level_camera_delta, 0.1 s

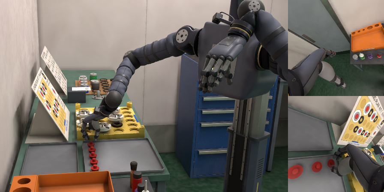R -213 657 1551, 0 100 0, -90 0 44, 25, tips 15 27 124, 24 66 125, 6 67 125, -10 40 66, -21 39 60. L 209 252 1000, 0 100 0, 76 0 65, 96, tips 15 12 123, 21 -106 124, 4 -106 125, -13 -107 122, -28 -104 102. Base. Camera 1524, 1 28 96, 100 -3 0

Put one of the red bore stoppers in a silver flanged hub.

R500511500500500500492t500505500i500496500m500496500r500500500l500500500 L500500500 B500500500
